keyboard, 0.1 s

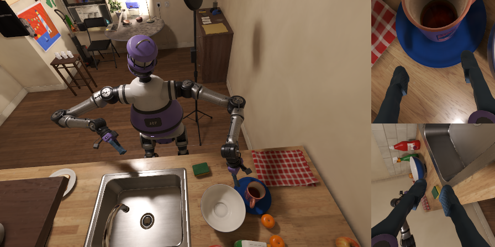R -406 805 470, 67 44 -60, -11 85 51, 22. L 246 911 349, 37 89 -26, -57 0 -82, 84. Camera 1004, -5 78 63, 100 6 0

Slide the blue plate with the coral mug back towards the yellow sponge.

-
